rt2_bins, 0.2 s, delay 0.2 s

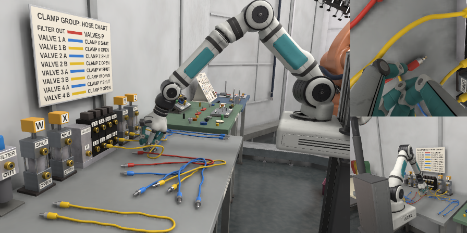R 655 249 44, 40 8 -91, 48 -87 13, 23, tips 0 -16 146, -20 7 93, 16 21 146, -9 13 146, 12 4 124. Base. Camera 123 1132 393, 40 -89 -22, -91 -42 1

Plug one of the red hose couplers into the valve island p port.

0 128 128 128 128 128 128 217 128 128 128 128 128 128 128 128 128 128 128 128 128 128 128 128 128 128
